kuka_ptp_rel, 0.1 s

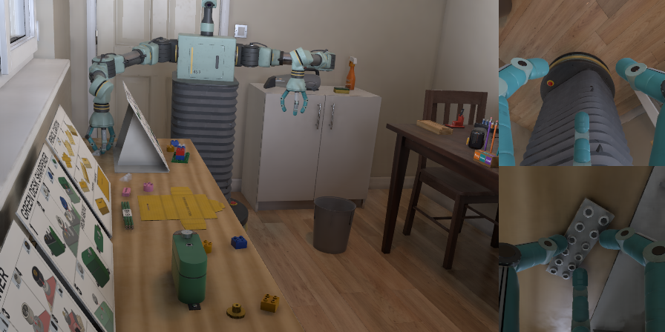R joints 77 44 -85 55 -125 98 84, 594 -423 18, -1 0 -100, 22 98 0, 41, tips 0 -25 145, 27 12 146, -27 13 146. L joints 89 83 -82 129 -125 117 1, 331 394 156, 0 0 -100, 99 -11 0, 76, tips 0 46 147, 39 -23 147, -40 -23 146. Torso joints 253. Base. Camera 2674 -160 598, -95 15 -29, 13 99 7

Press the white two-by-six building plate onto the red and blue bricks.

R: PTP_REL {A1 0.15, A2 0.10, A3 -0.05, A4 0.15, A5 -0.01, A6 0.16, A7 -0.02}
R: GRIP(41.9)
R: SET_thumb({thumb_x 0.0, thumb_y -0.4, thumb_z 0.9})
L: GRIP(76.4)
